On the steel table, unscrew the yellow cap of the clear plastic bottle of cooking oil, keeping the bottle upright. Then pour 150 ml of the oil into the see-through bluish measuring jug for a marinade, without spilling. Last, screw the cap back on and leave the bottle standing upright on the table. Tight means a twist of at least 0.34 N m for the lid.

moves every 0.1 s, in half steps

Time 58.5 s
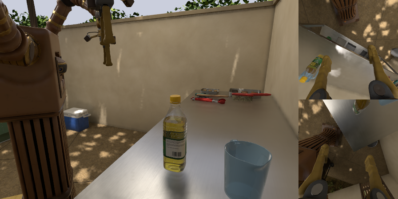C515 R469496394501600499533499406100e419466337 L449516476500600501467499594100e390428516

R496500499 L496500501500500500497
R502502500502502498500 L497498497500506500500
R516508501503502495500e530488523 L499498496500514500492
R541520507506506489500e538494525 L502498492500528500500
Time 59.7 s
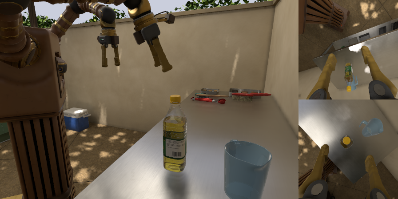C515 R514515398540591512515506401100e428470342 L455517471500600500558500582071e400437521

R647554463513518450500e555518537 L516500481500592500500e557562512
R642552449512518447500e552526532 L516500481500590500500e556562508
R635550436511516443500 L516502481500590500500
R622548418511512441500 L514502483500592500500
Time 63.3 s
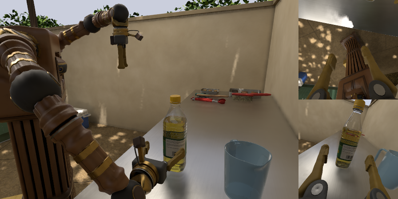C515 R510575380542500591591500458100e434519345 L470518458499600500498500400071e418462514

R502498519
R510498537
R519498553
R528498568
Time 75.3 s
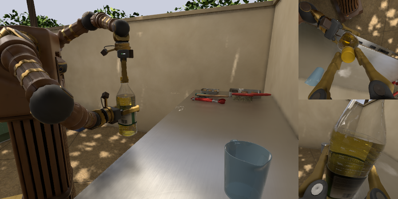C515 R475565463563499578577499437088e437529353 L471532458501600500471500596034e417459511

L492498500498364502500e511528494
L492498500498366500500e513532497
L492498498498366500500e511528494
L492496498498366500500e515532497
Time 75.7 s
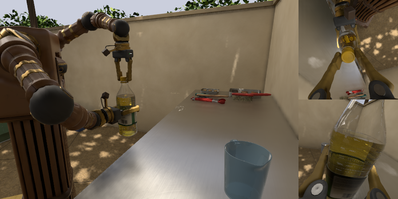C515 R475565463563499577577499437088e437529353 L471532458501600500412501547034e417459511

L492496498498368502500e514526493
R496498501 L494498499498390502500e513528495
L494498499498416500500e517534498
L494494499500450500500e516536500
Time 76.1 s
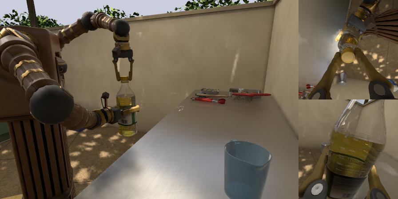C515 R476565463563499577577500437088e437529353 L471532458500600500401500488034e417459511

L494492499
hold
L494494499
hold
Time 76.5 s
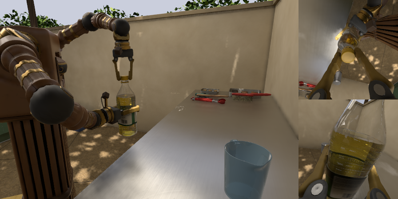C515 R476565463563500577577500437088e437529353 L471531458500600500402500481034e417460512

hold
hold
hold
L494496499
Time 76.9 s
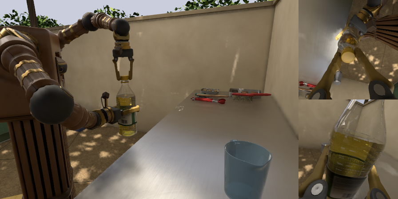C515 R476565463563500577577500437088e437529353 L471531458500600500402500481034e417460512

hold
hold
L494492499
L492486500
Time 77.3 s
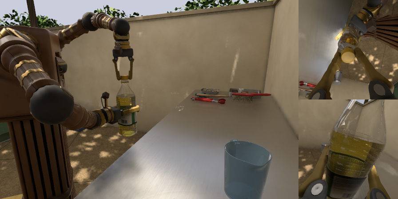C515 R476565463563500577577500437088e437529353 L471531458500600500402500482034e417460512

L492476500
R498496498 L492470500
R506496491 L494466499
R517494477502500502500 L494464501
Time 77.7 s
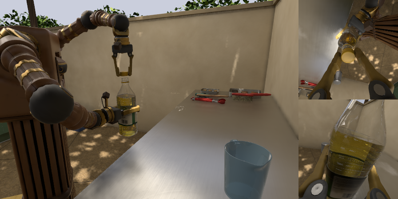C515 R476565463563500577577500437088e437529353 L471526458500600500402500482034e416458512

R536494459503498505500 L494470501
R556494441505500505500 L494478501
R577492421505500507500
R592490408507502508500 L494492499
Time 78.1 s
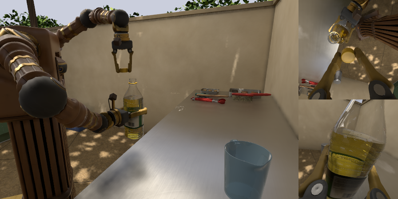C515 R487565453563500578578505437088e435523348 L471523458500600500402500482034e415456511

R600490401506502510500e498468483
R602490398506504510500e502476492
R602492398506504511500e508482500
R605492396508504512500
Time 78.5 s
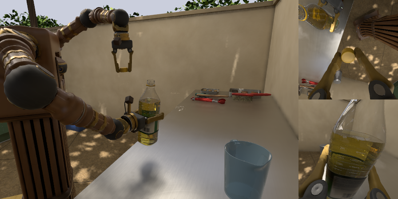C515 R504564436564500577577512437088e433517343 L471522458500600500402500482034e415456511

R604490398508504512500
R604490398508504510500
R600488401508504512500
R594490406509504514500
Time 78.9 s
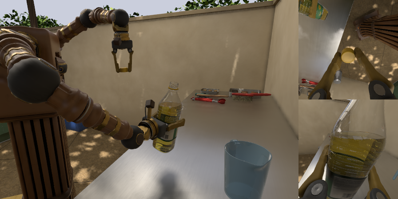C515 R523564419565500576575520437088e435513344 L471522458500600500402500482034e415456511

R584490416514502519500
R569490429519502525500
R550490448528502533500e544520551
R535488463533502538500
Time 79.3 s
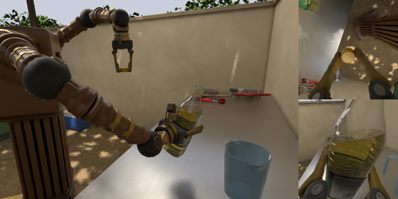C515 R535563407565500576570539440088e439513348 L471522458500600500402500482034e415456511

R522490474538502543500
R517490479539502545500
R514492483539502547500
R512490484539502547500
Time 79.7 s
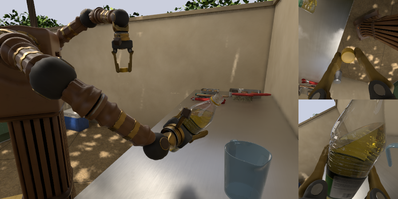C515 R539562403565500576556568452088e441513350 L471522458500600500402500482034e415456511

R509492488535500545500
R505492489533500538500
R501492494524500530500
R499494496518500520500
